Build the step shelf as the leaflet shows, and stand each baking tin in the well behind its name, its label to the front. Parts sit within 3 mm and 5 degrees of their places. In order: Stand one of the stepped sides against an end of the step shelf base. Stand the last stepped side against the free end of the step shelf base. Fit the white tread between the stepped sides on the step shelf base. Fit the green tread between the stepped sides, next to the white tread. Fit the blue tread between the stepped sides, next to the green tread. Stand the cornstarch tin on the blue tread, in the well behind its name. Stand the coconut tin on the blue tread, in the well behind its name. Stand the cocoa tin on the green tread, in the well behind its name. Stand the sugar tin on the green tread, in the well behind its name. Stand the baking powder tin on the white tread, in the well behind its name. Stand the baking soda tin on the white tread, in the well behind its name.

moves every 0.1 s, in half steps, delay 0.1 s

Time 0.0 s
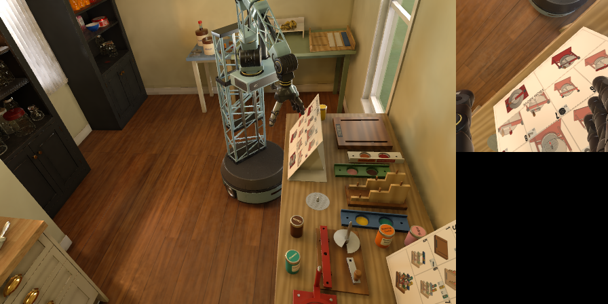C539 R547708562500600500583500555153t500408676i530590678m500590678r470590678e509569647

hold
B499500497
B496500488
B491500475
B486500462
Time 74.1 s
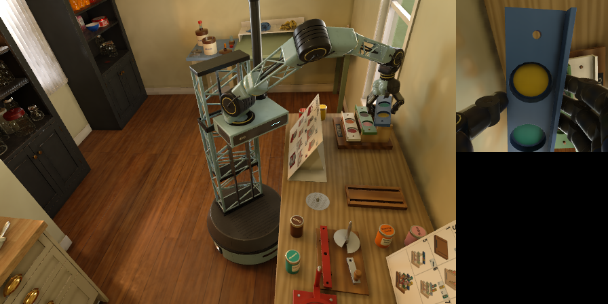C539 R669709562512599499407511534064t500456675i530544678m500544678r470544678e566599515

R541530597495470496500
R525556557498482496500
R509564521500492497500
R501554498501498498500
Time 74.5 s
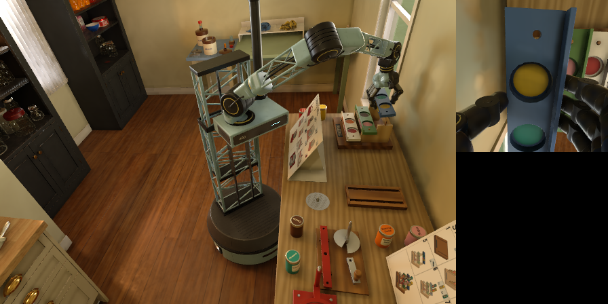C539 R676714579513599499402513517064t500456675i530544678m500544678r470544678e575605521

R500534497
R498516499
hold
hold
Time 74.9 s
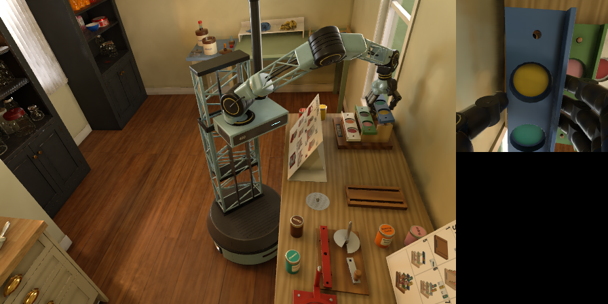C539 R676722579513599499402513516064t500456675i530544678m500544678r470544678e578608521

hold
hold
R500506500
R503512503
R503514503
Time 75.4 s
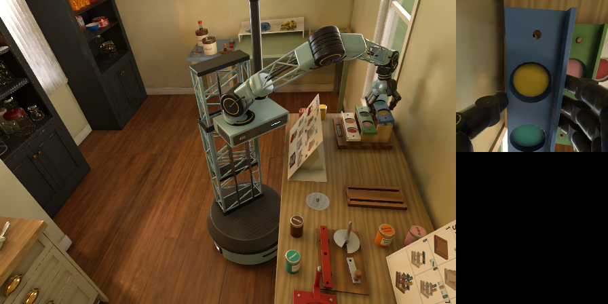C539 R676723579513599499402513517064t500456675i530544678m500544678r470544678e578608521

R503508503
R502504501
R503502500
R506504500
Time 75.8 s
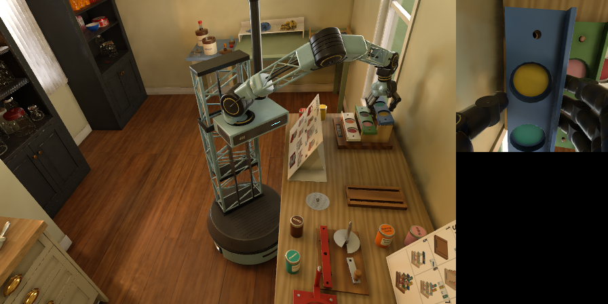C539 R677725579513599499402513517064t500457675i530544678m500544678r470544678e579609521

R508504499502500504500
R506502500502500510500
R507500498503500515500
R507502498503500518500
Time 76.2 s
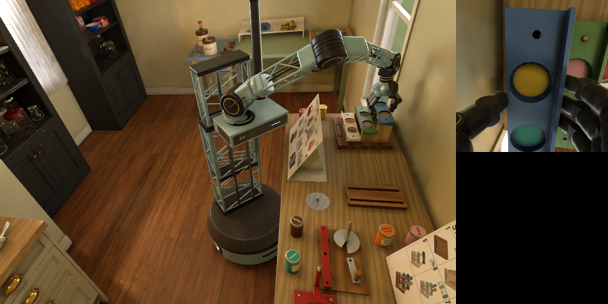C539 R678726579510599500402510517064t500457675i530544678m500544678r470544678e581612521

R506504500503500518500
R503504500503500513500
hold
hold
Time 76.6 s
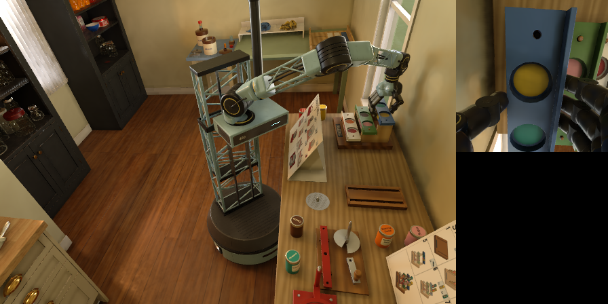C539 R679726579499600502401498516064t500457675i530544678m500544678r470544678e586618522

hold
R497506500
R496512499
R497516500502500501500
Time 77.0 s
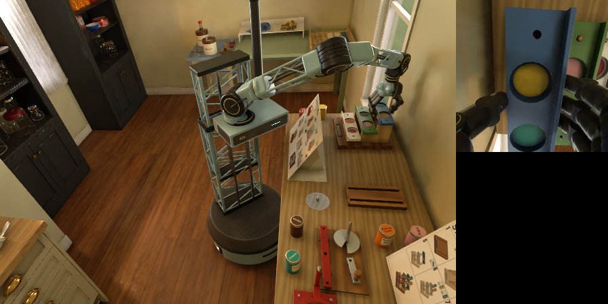C539 R678727579498600502401498516064t500456675i530544678m500544678r470544678e586619522

R499512502
R499510502
R498508499
hold
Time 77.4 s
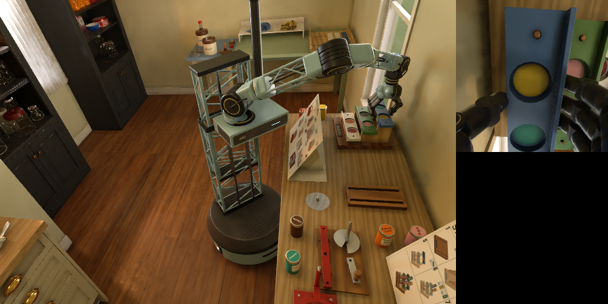C539 R678730579498600502401497516064t500456675i530544678m500544678r470544678e587620522

hold
hold
R498504499499500502500t500512498i500493499m500493499r500492499
R498502499t500501500i500499500m500499500r500499500
Rt500499500i500501500m500501500r500501500
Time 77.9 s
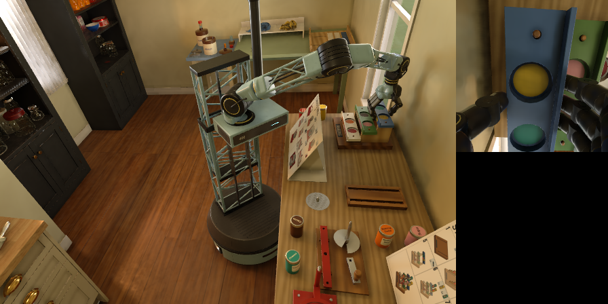C539 R678730579498600502401498516064t500456675i530544678m500544678r470544678e587620522

hold
Rt500499500i500501500m500501500r500501500
Ri500501500m500501500r500501500
R499498502t500495500i500505500m500505500r500505500
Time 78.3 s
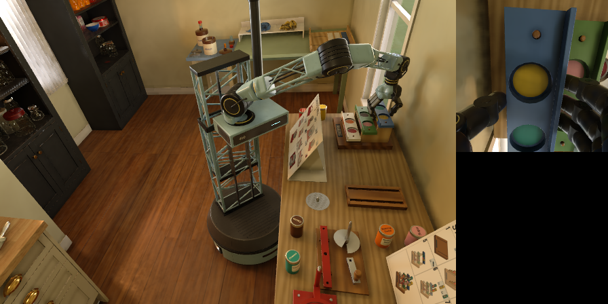C539 R678730579497600502401497516069t500454675i530545678m500545678r470545678e587620522

Rt500490500i500508500m500508500r500508500
Rt500488500i500509500m500509500r500509500
R498496499t500492500i500505500m500506500r500506500
R500486500
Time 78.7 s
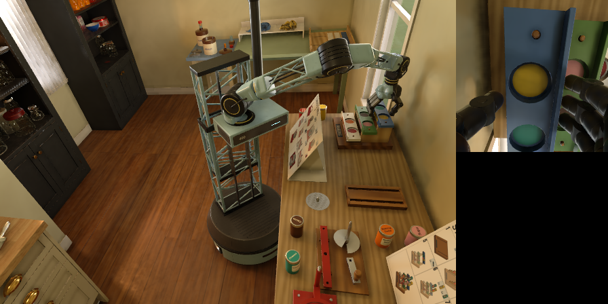C539 R678730579497600502401497516082t500447675i530552678m500552678r470552678e587620522

R499472502t500499500i500501500e494492495
R492450506500504500500
R480434515500510500500
R454436537500520500500
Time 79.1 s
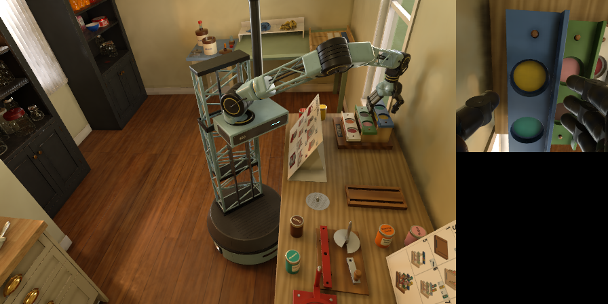C539 R677723580497600502402497518088t500443675i530554678m500555678r470555678e584615522

R426450561498530499500
R406468578498538499500
R397478586499540502500
R396486587499542502500
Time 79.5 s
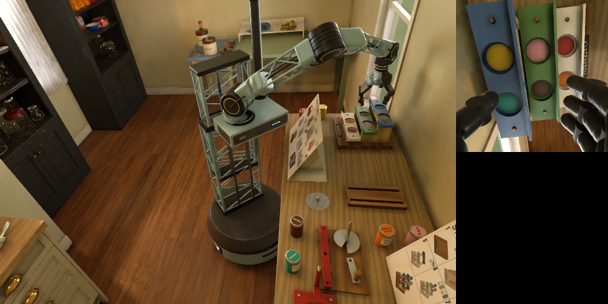C539 R665714590499600501407499536088t500443675i530554678m500555678r470555678e577604527

R400490586499542502500
R398490584500544500500e459446549
R397490583502544501500e458448551
R395490579502542501500e454446555
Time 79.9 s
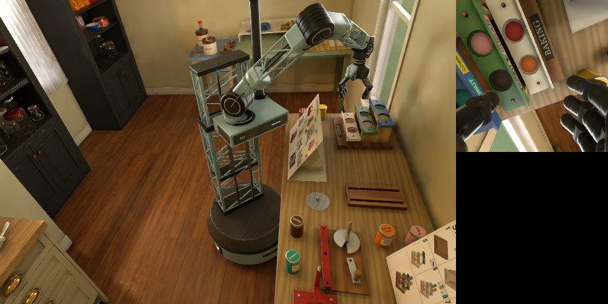C539 R644712608500600501422500562089t500443675i530554678m500555678r470555678e569590537

R394488580500542500500e451446561
R391490583500540500500e452452564
R392498582500538503500
R411520569500532503500
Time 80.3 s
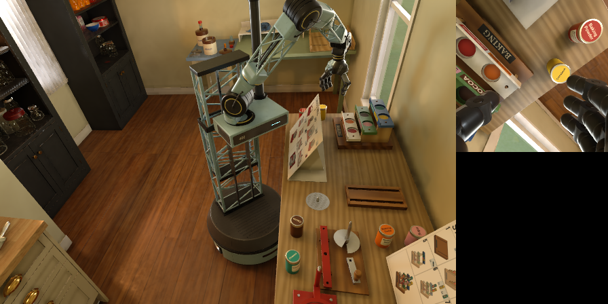C539 R623710624501600500444500583089t500443675i530554678m500555678r470555678e558579550

R436538548502524501500
R464544524502514501500
R482538509502506501500
R494522500500502500500
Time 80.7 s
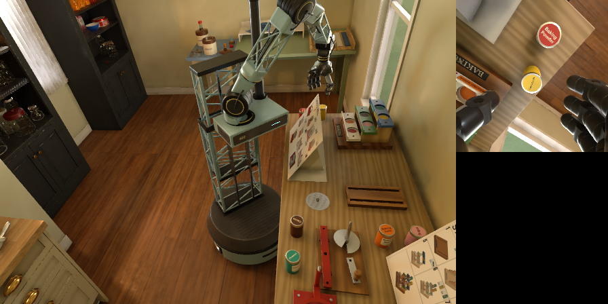C539 R609716635500600500460500591089t500443675i530554678m500555678r470555678e556576560

R500508500
hold
hold
hold
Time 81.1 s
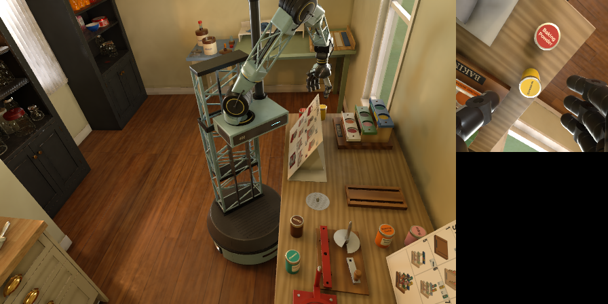C539 R608719635500600500460500592089t500443675i530554678m500555678r470555678e558577560

R507508501500510500500t500504500i500496500m500496500r500497500
R516516503500522500500t500506500i500495500m500495500r500495500
R523524504500536500500i500495500m500495500
R525528505500546500500t500505500i500495500m500495500r500495500
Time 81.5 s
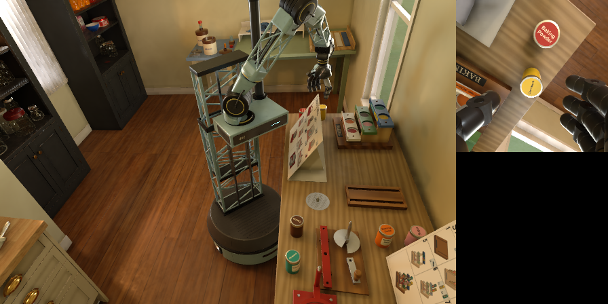C539 R611721636500600500470500595082t500446675i530551678m500551678r470552678e560579563

R520536504500558500500t500502500i500499500m500499500r500499500
R517542504500562500500t500508500i500496500m500496500r500496500
R513548503501552498500t500502500i500498500m500498500r500497500
R509546502501538498500t500505500i500497500m500497500
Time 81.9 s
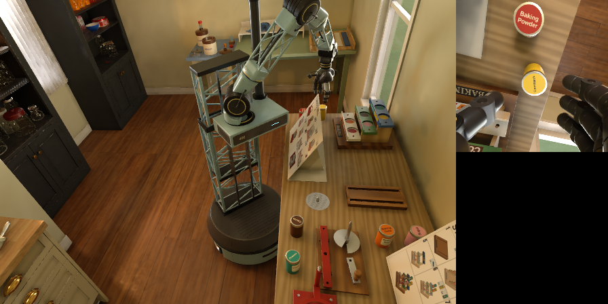C539 R615728636500600500504500600076t500450675i530549678m500549678r470549678e563581568

R503536500501520498500t500499500i500499500m500499500r500499500
R498524499
hold
R498504499
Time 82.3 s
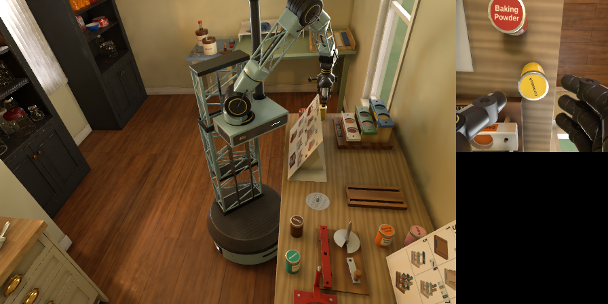C539 R616736637500600501522499598071t500452676i530546678m500547678r470547678e567584572

hold
R500500500
hold
R499506502
R500520500
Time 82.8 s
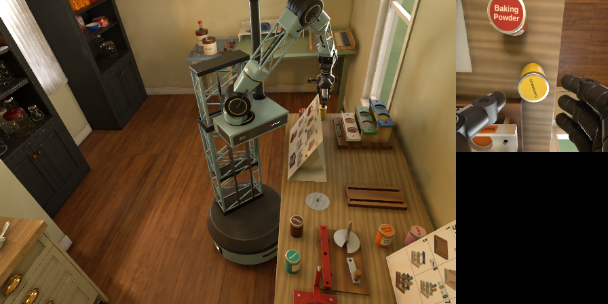C539 R616736637500600501522499598072t500452675i530546678m500547678r470547678e567584572

R500538500
R498550499
R496554499
R496550499
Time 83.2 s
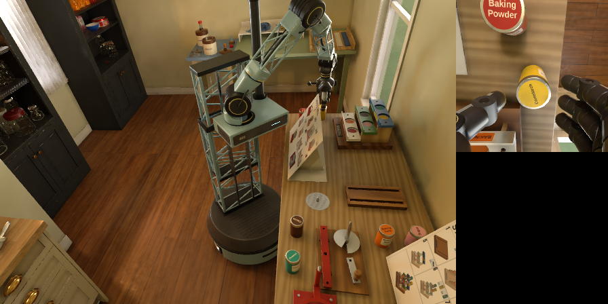C539 R616743637500600501522499598072t500452675i530546678m500547678r470547678e570587574

R496540499
R497528500
R499516502
R500508500
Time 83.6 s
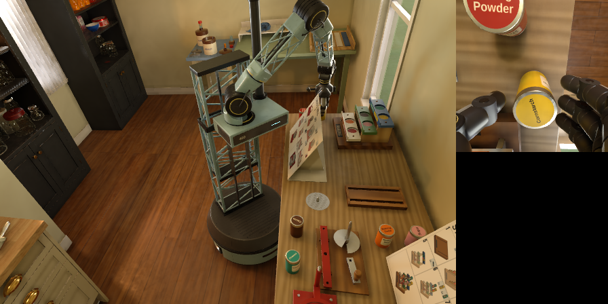C539 R615752637500600501522499598072t500452675i530546678m500547678r470547678e575591577

hold
hold
hold
R498498499t500503500i500497500m500497500r500496500
R500496497t500507500i500493500m500493500r500493500
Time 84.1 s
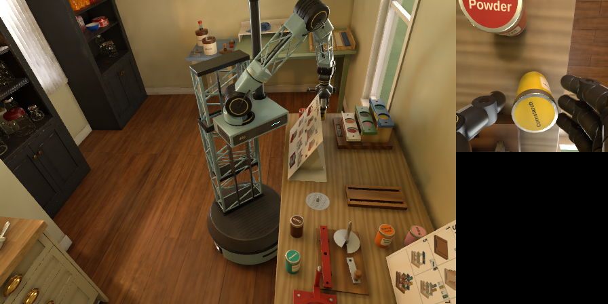C539 R615753637500600501522499598072t500452675i530546678m500547678r470547678e575592577

Rt500510500i500490500m500490500r500490500
Rt500512500i500488500m500488500r500489500
Rt500512500i500488500m500488500r500488500
Rt500512500i500488500m500502500r500488500
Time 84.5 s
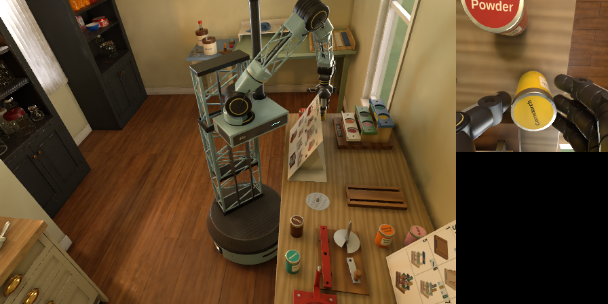C539 R615752636500600501522499598051t500462676i530534678m500536678r470535678e575592577

Rt500499500i500488500r500488500
Ri500488500r500488500
Rt500501500i500501500m500497500r500500499
Rt500512498i500499499m500493499r500499499
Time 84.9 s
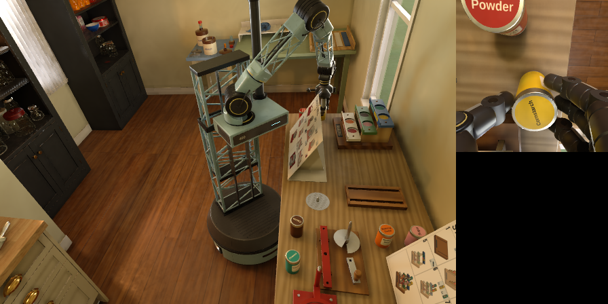C539 R615752636500600501522499598055t500463676i530523678m500540678r470523678e575592577

Rt500522494i500496497m500488498r500496497
Rt500526492i500491497m500486497r500490497
R500494500i500491497m500483497
R498486499t500523492i500490497m500481496r500490497
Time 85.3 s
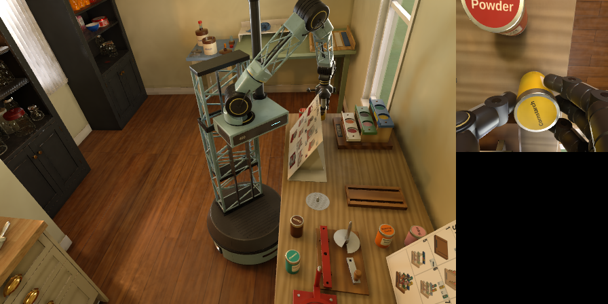C539 R615752636500600501522499598048t500469675i530524677m500540678r470523677e575592577

R500472497
R501458498
R501442498
R499434502
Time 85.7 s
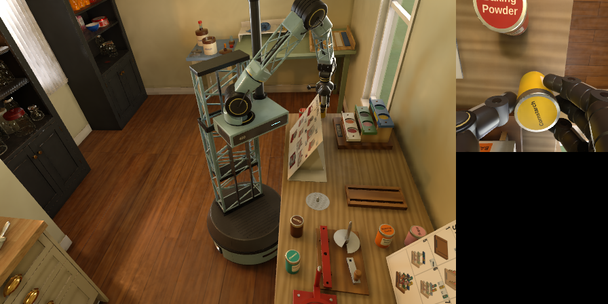C539 R615746636501600501522499598048t500469675i530523677m500540678r470522677e572589575

R498440499
R497454500
R500474500499500502500
hold
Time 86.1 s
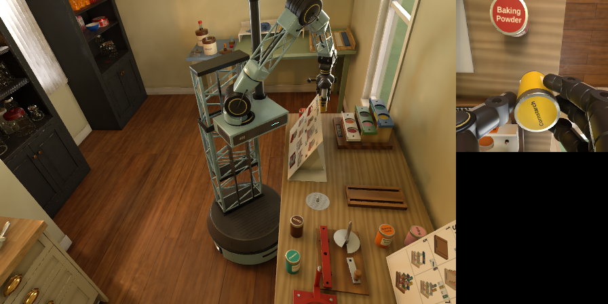C539 R615735636501600501522499598048t500469675i530523677m500540678r470522677e565583571

hold
hold
hold
R512490486500496500500
R527478471501488498500
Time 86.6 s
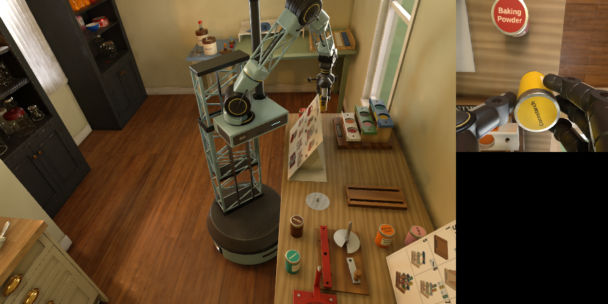C539 R615735636500600500521500598048t500469675i530523677m500540678r470522677e565583571

R545466452500478497500
R557458441500470497500
R572448427500462497500
R585440414500454497500
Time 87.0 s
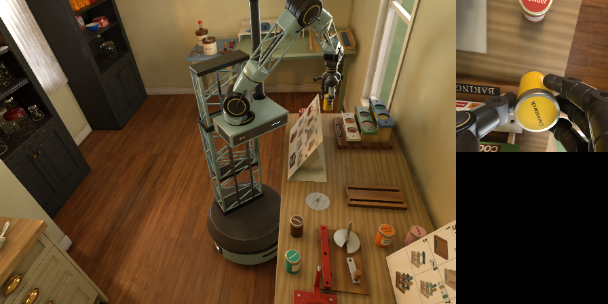C539 R623729628502600500508500600048t500469675i530523677m500540678r470522677e564582564

R587438409498450496500
R587440411498450496500
R586440413498448496500
R587438411497448495500
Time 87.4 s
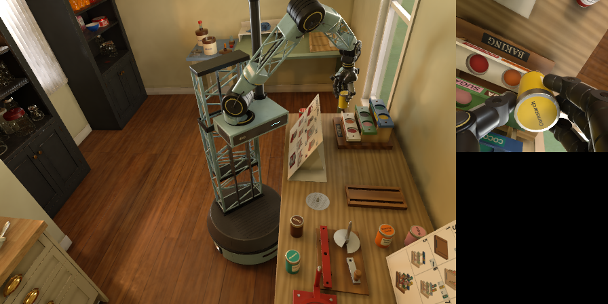C539 R642715608504600501470500596048t500469675i530523677m500540678r470522677e563584545

R586438410497448495500
R583440410497448495500
R583444407497448495500e510532435
R581452406497450495500
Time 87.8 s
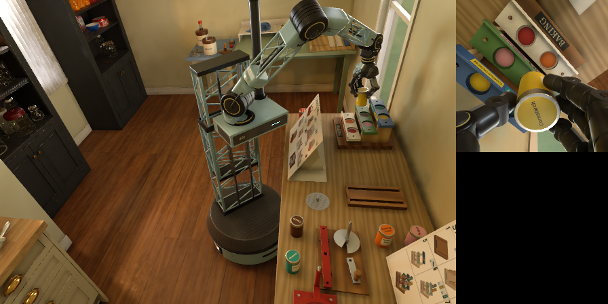C539 R660703590507600501438503578048t500469675i530523677m500540678r470522677e564589532

R582482412495454496500
R578514422495460496500
R554546451495472496500
R525560476498486496500
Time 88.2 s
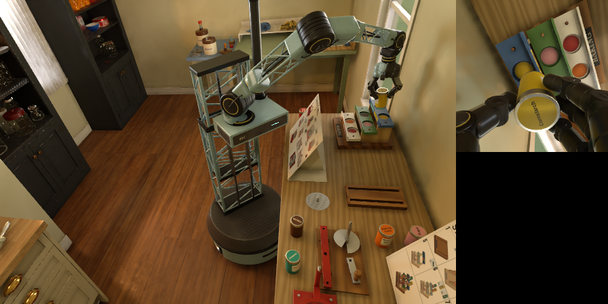C539 R676701573509600501417506555048t500469675i530522677m500540678r470522677e571599522

R504552498500494497500
R500534503
R502518501498500499500
hold
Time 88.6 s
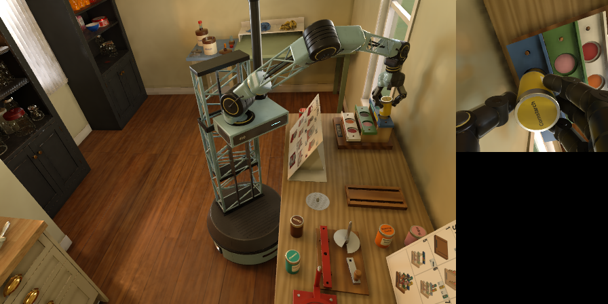C539 R678710571510600501414507551048t500469675i530522677m500540678r470522677e573603522

hold
hold
hold
R499504502
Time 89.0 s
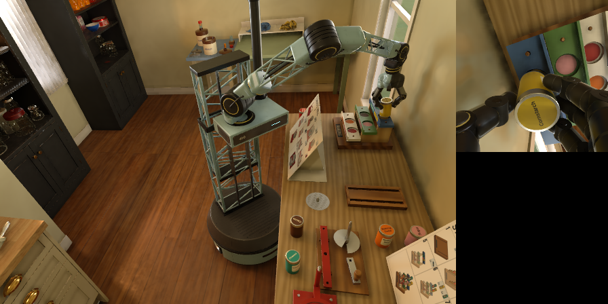C539 R678711571510600501415508551048t500469675i530522677m500540678r470522677e573602522

R499508504
R497512503t500522493i500492498m500480495r500491497
R499510502
R497506500
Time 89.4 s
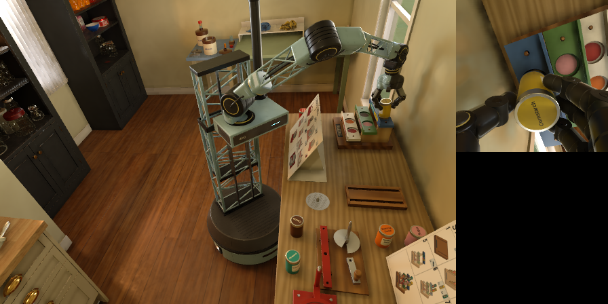C539 R677713572510600501415508551048t500469675i530522677m500540678r470522677e574603522

R496504499
R497504500502500501500
R498504499502500504500
R504506498502500510500
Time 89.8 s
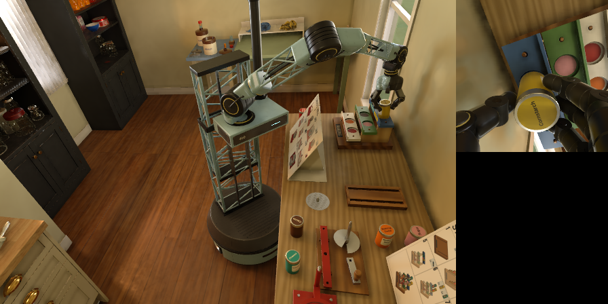C539 R677714572509600501415507552048t500469675i530522677m500540678r470522677e574603522

R507506498503500515500
R510508498503500515500
R510508498503500513500
R504506498
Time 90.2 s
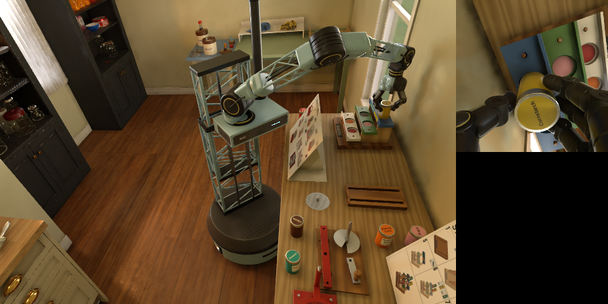C539 R678716571499600503414497552048t500469675i530522677m500540678r470522677e580610522

R500504500500500503500
R500504500
R500504500
hold
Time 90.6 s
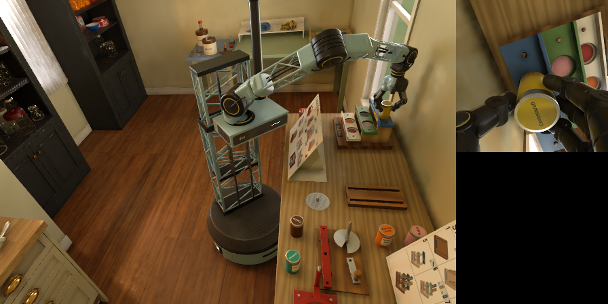C539 R679716572498600503414496552048t500469675i530522677m500540678r470522677e581611522

hold
Rt500511497i500496499m500490498r500496499
Rt500501500i500499500m500499500r500499500
Rt500499500i500501500m500501500r500501500
R500502500
R498502499t500499500i500501500m500501500r500501500
Ri500502500r500502500
R498500499t500495500i500506500m500504500r500506500
R498498499t500490500i500516500m500508500r500515500
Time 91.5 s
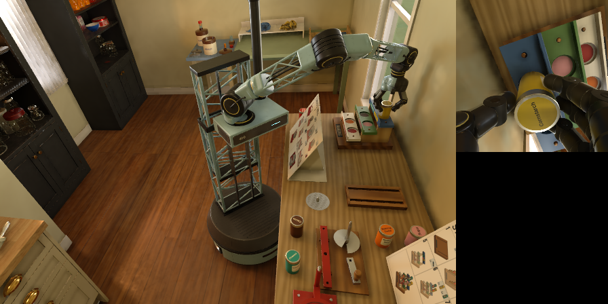C539 R679716571498600504414496552052t500467676i530524677m500542678r470524677e581611522

Rt500486500i500520500m500510500r500519500
R500496500t500487500i500519500m500511499r500519500
R502486501t500492500i500511500r500511500
R500470500500502500500i500505501m500503500
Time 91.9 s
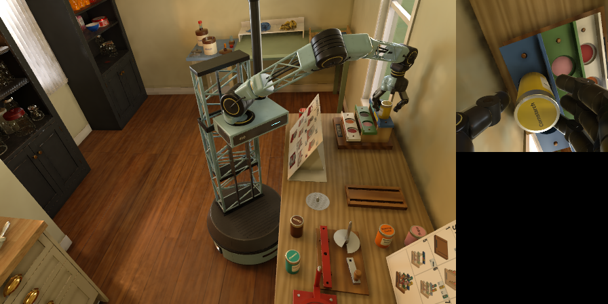C539 R679715571498600504414496552076t500454676i530544677m500553678r470544677e580611522

R495444496500506500500m500499500
R484428484500512500500
R457436448499528502500m500497500
R425460411499546502500m500497500e417434462
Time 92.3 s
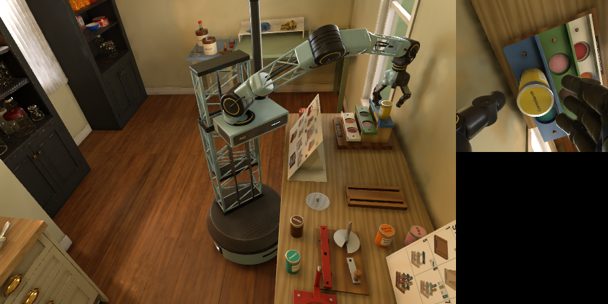C539 R678706570498600504417496555079t500452676i530547678m500554678r470547677e577606522

R406488388499560502500m500497500e404432456
R400506385499564502500m500497500e404436462
R403514385497566503500m500497500
R404510384497568503500m500496500
